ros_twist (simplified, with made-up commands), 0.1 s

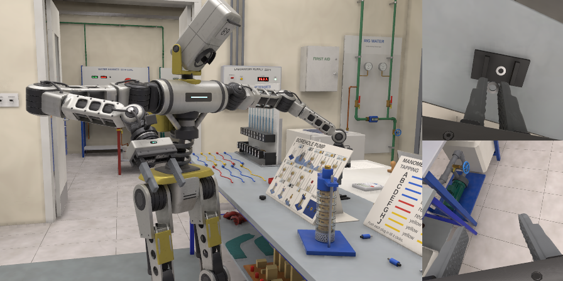R 454 -360 257, 72 1 -69, 1 -100 0, 65. L 276 661 70, 0 1 -100, 95 -30 0, 15. Base. Camera 1182 -833 476, -76 63 -13, 64 77 1

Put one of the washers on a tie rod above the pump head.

right_twist: {linear: {x: 0.000, y: 0.000, z: 0.000}, angular: {x: 0.00, y: 0.00, z: 0.00}}
right_gripper: {position: 0.065}
left_twist: {linear: {x: 0.133, y: -0.096, z: 0.162}, angular: {x: 0.05, y: 0.02, z: -0.27}}
left_gripper: {position: 0.010}
cmd_vel: {linear: {x: 0.000, y: 0.000}, angular: {z: 0.00}}
